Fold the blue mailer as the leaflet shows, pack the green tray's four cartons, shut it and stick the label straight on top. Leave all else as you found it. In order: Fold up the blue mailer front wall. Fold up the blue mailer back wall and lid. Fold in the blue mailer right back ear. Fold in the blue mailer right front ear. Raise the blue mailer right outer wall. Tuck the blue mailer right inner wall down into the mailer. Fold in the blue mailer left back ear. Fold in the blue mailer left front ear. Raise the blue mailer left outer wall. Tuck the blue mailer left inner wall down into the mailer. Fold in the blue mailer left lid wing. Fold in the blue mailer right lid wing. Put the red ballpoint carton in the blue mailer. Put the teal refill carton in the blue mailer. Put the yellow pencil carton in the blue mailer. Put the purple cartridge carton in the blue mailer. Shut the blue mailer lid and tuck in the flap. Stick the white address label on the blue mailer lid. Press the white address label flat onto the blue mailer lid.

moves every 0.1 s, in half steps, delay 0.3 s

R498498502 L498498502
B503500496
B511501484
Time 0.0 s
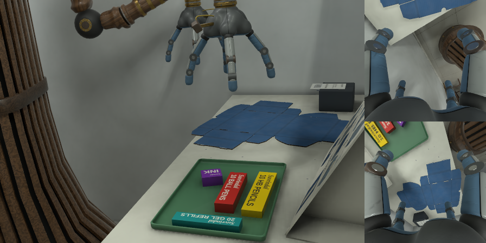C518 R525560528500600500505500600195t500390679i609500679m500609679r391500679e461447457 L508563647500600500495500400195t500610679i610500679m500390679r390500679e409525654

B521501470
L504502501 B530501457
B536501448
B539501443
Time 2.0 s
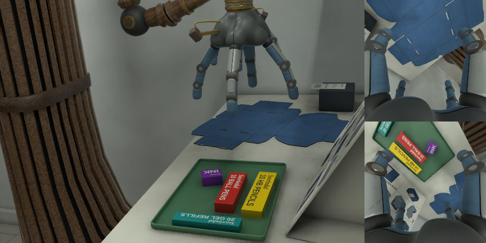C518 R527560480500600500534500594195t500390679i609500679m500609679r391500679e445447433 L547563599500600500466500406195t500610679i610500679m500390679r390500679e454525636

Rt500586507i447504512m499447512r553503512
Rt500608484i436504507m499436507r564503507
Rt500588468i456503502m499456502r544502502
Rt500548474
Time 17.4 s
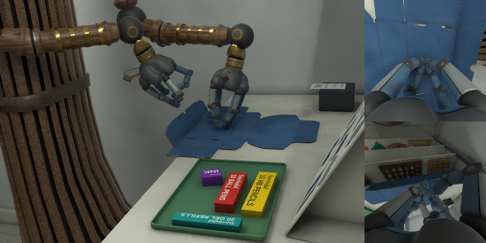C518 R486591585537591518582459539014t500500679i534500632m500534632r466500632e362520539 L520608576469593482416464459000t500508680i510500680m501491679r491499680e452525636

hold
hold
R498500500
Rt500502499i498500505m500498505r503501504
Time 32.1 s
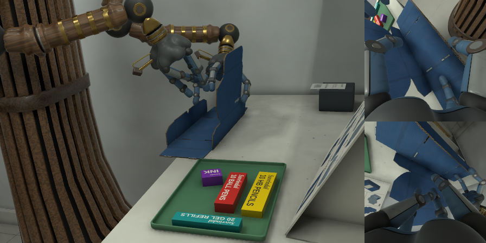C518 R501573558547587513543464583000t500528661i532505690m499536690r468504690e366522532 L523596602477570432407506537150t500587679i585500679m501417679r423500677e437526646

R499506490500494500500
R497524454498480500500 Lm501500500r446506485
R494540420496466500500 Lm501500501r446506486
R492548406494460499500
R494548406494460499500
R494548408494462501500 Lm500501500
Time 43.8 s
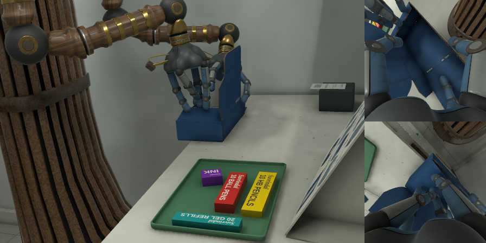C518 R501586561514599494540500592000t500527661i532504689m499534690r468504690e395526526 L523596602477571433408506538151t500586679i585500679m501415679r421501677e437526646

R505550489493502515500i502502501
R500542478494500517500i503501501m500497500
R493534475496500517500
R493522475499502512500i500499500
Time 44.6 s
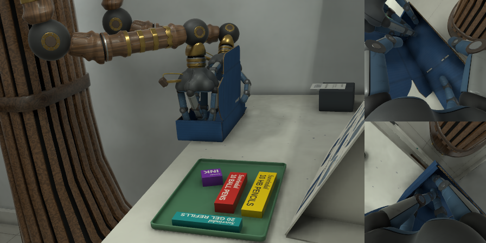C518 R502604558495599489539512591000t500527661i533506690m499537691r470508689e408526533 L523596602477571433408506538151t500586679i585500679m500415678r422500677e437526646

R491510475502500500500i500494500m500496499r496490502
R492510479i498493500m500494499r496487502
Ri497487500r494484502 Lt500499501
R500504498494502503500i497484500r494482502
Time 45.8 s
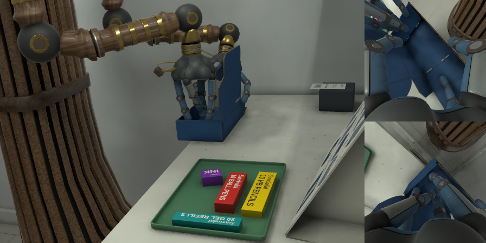C518 R502591557501600498539502592000t500526662i530498689m499539691r465495690e402526529 L523596602477570433408506538152t500586679i585500679m500415679r422500677e437526646

Ri501502500r503511499
R500498500i500502500r502507499
hold
Lr449503488
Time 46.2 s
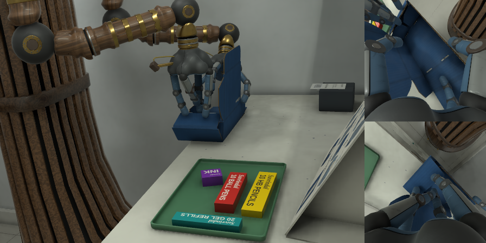C518 R500587553501600500540499592000t500526662i532504689m499539691r466499690e399526528 L523596602477570433407506538152t500586679i585500679m500415679r422500677e437526646

hold
hold
R498500502
Lm500501500
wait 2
R494466497502504500500 Lm499500500
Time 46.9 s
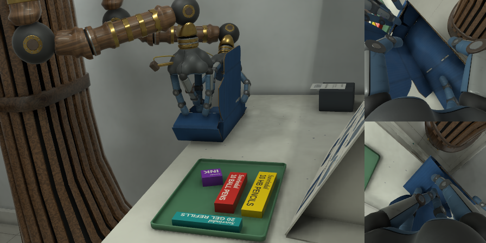C518 R500587553501600500540500592000t500526662i532505689m499539691r468504689e399526528 L523596602477570433407506538152t500586679i585500679m500415679r422500677e437526646

R487438491506512499500i501500501
R467444475516532494500
R448468461525552489500
R439480452531562489500i499500499e385488458 Lr449503488
R439484454533562489500
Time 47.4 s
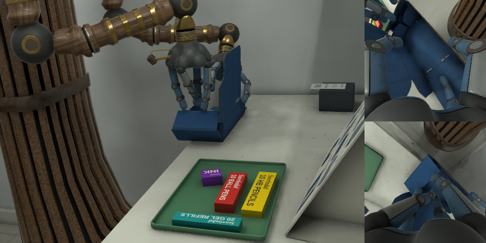C518 R499580552501600502544498590000t500526662i532505690m499539691r468504689e398526527 L523596602477570433407505538152t500586679i585500679m500415679r422500677e437526646

R448486461527554489500 Lm501501500
R459490470521544492500
R472494481516530494500
R483496488510518497500
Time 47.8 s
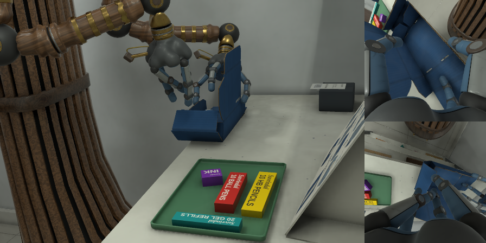C518 R487575544514597520575477562000t500526662i531505689m499539691r468504689e376524520 L523596602477571433407506538152t500586679i585500679m499414679r422500677e437526646

hold
R498500500502502500500
hold
hold
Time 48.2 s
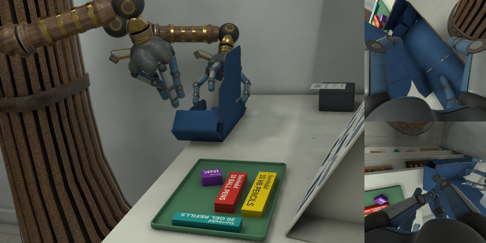C518 R481573539524593526586467538000t500526662i532505689m499539691r468504689e361520519 L523596602477570433408506538152t500586679i585500679m500415679r422500677e437526646

Rt500503498m500491498
Rt500485511i512499502m500503500r488499502 Lm501501500
Rt500449526i538498502m501530500r462498502
Rt500411526i561496495m501555494r439497495
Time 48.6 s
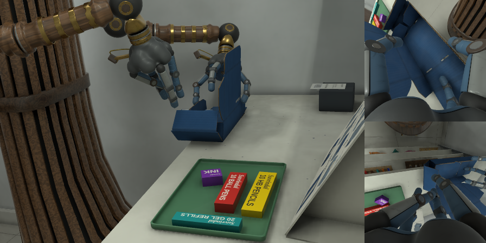C518 R481573538525593527587466537000t500526662i532505689m499539691r468504689e360519519 L523596602477571433407506538152t500586679i585500679m500415679r422500677e437526646

Rt500389505i555496491m501567488r445497491
Rt500415493i543497488m501546488r457498488
Rt500448488m500526490 Lr450504488
Rt500481491r488500495 Lm501501500
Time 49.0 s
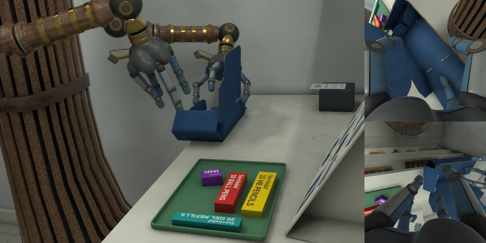C518 R481573538525593527587466537090t500463691i577502690m500573691r423501690e360519519 L523596602477571433407506538152t500586679i585500679m500415679r422500677e437526646

Rt500493496
Rt500496498m500502499
hold
Rt500501499m500499500r501500500
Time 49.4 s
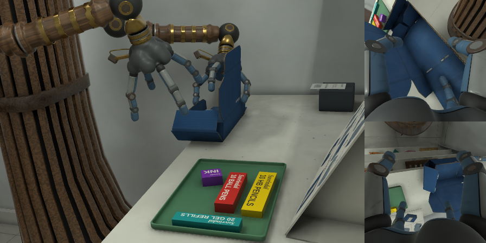C518 R481573538525593527587466537195t500393680i609500680m500609679r391500679e360519519 L523596602477571433407506538152t500586679i585500679m500415679r422500677e437526646

R504504500t500506500i496500500m500495500r505500500
R510512499502500498500i495500500m500495500r505500500
R514518497504500498500t500509500i491500500m500491500r509500500
R514518497504498498500t500509500i490500500m500489500r511500500
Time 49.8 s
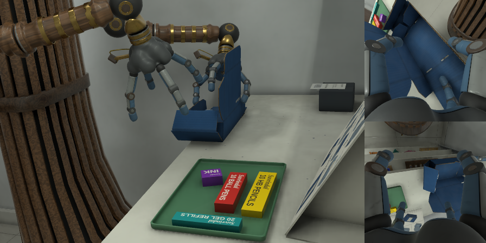C518 R481573538525593527587466537195t500391679i609500679m500609679r391500679e360519519 L523596602477571433407506538152t500586679i585500679m500415679r422500677e437526646

R514516497504498500500t500508500i490500500m500489500r511500500
R514516497504500500500t500506499i490500499m500489499r511500499 Lm501501500
R514516499504500498500t500505499i491500499m500489499r511500499
R514518499t500506500i490500499m500488500r511500500
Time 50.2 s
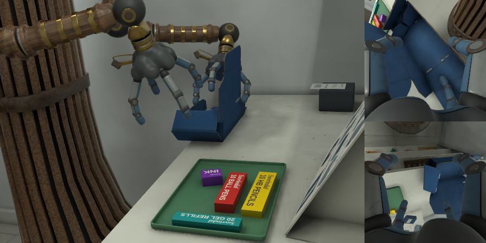C518 R483577537525592530586464537173t500403679i597500680m500596679r404500679e362520520 L523596602477571433407506538152t500586679i585500679m500415679r422500677e437526646

R514518497504500498500t500507500i489500500m500487500r513500500
R514516497t500508500i488500500m500487500r513500500
R514516497504500498500t500509500i488500500m500488500r512500500 Lt500498500
R514516497t500509500i488500500m500488500r512500500
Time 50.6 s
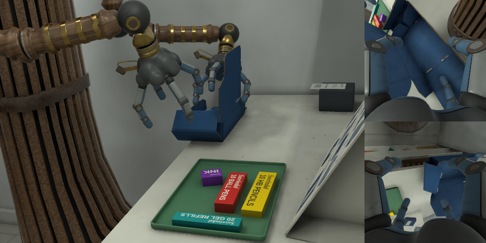C518 R486580537526591532585463536151t500411679i584500679m500582679r418500679e364521520 L523596602477571433407506538152t500586679i585500679m500415679r422500677e437526646

R512518497504498500500t500509500i488500500m500488500r512500500
R512518499504498500500t500509500i488500500m500488500r512500500
R514520499504500498500t500510500i488500500m500488500r512500500
R516524500504500498500t500512500i488500500m500488500r512500500 Lm501502500
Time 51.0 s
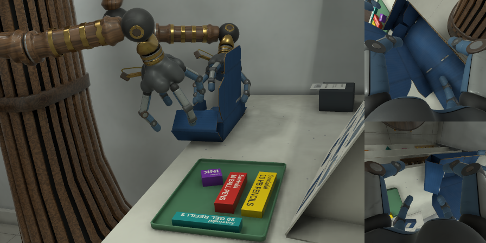C518 R489584536527590535585460535124t500423679i570500679m500566679r433500679e366521521 L523596602477571433407506538152t500586679i585500679m500415679r422500677e437526646

R515538509506500497500t500512500i488500500m500488500r512500500
R516554522506500497500t500512500i488500500m500490500r511500500
R518546538506498497500t500512500i490500500m500495500r505500500
R521518550506500497500t500512500i495500500m500496500r504500500 Lm501501500
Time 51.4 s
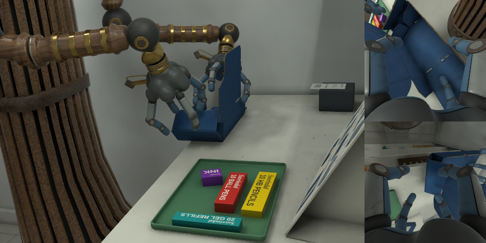C518 R493589536528588538584458535095t500437679i555500679m500551679r448500679e369522521 L523596602477571433407506538152t500586679i585500679m500415679r422500677e437526646

R522500556t500504500i499500500m500499500r501500500
R520496556t500506498i489500497m500487497r513500497
R520498554492500501500t500512496i479500493m500478492r522500492
R519498548486502503500t500518494i473500489m500472488r529500488
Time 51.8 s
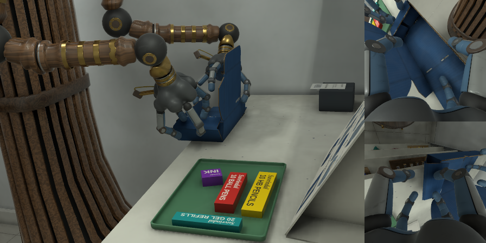C518 R497596544529586543583455533072t500452679i544500678m500544679r456500679e373523522 L523596602477571433407506537152t500586679i585500679m500415679r422500677e437526646

R514504541477504508500t500511496i482499492m500483492r521501491 Lm500501500r451504489
R507512527463504514500t500503498i494499497m500495498r509501496
R504518524458504518500t500493502i507499504m500508505r500504501
R504524520456506519500t500492503i511499506m500511506r498505502
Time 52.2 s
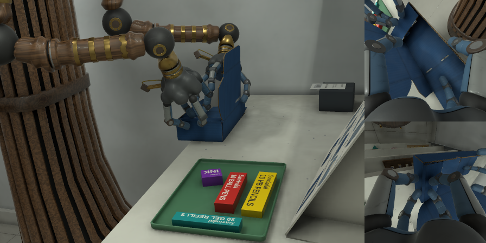C518 R501596554528589536585460535033t500467674i522501670m500519669r475496672e377524523 L523596602477571433407506537151t500586679i585500679m500415679r422500677e437526646

R503532514459506516500t500495502i509497506m500507504r500506501
R503536508467504513500t500503500i500497502m500498500r507506498 Lm500500501
R500530502479502510500t500506499i494498499m500493498r510505497
R498522498490500505500t500506499i492499498m500493498r511505497
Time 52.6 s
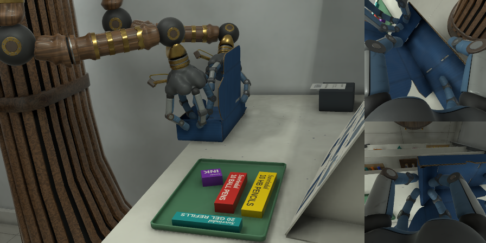C518 R501600556517598505590482540044t500461675i525502672m500525673r471494674e387526526 L523596602477571433407506538151t500586679i585500679m500415679r422500677e437526646

R496514496498498500500t500506498i492499497m500493497r513505496 Lr451504489
R495512494502498500500t500506499i492500497m500492497r513504496 Lt500498501m500501500
R493512493504498500500t500505499i491499497m499492497r513504495
R493516491t500504499i490498496m498490496r513504495
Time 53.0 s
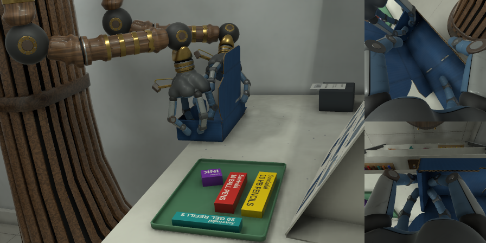C518 R501605555512599492591492540033t500467674i522501672m500520672r475496673e395526528 L523596602477571433407506538152t500586679i585500679m500415679r422500677e437526646

R493516493502500502500t500504498i490498495m498491495r514504494 Lt500498500
Ri490497494m498490494
Rt500504498i489497494m497489494r514504493 Lm500501499
Rt500504498i488497494m497488494r515505493
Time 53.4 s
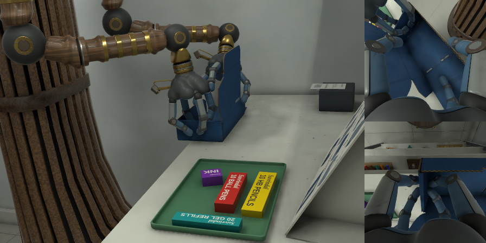C518 R501605554514599495591489540027t500472674i520503673m503519672r478495673e393526527 L523596602477570433408506538151t500586680i585500679m500415679r422500677e437526646

R494518497496500502500t500504498i487497493m497488493r515505492 Lm500500499
R494524499488500505500t500505498m497487493r516504492
R494528501481502510500t500505498i487496492m496487493r516505491
R496530504471504515500t500504498i488496493m496487493r517505491
